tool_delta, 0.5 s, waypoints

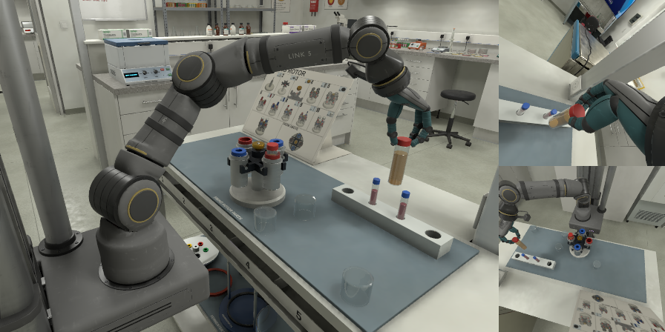R 307 231 635, 1 100 0, 100 -1 9, 21, tips 13 22 104, 18 56 106, 3 56 105. Base. Camera 462, 0 42 91, 100 -1 0

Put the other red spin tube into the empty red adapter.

R630345457501500496485t501512497i499492498m500497499 B500500500
